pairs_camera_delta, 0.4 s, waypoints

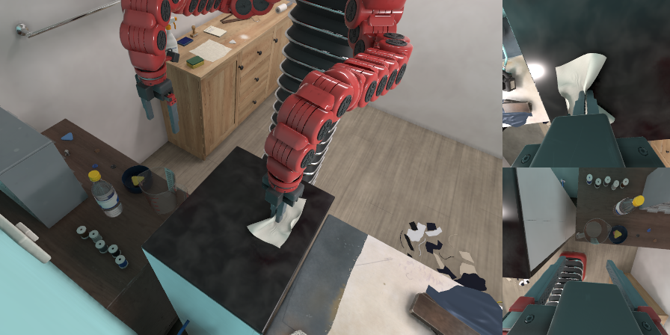R -240 -124 775, -7 63 77, -84 -45 29, 80. L 62 118 695, -4 66 75, -78 -49 39, 3. Camera 1102, 7 -63 -77

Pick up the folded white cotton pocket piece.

R: position x=+1 y=+1 z=+0 | L: position x=+37 y=-49 z=-78 rotation rx=+1.8 ry=-1.6 rz=+1.5 grip=+1
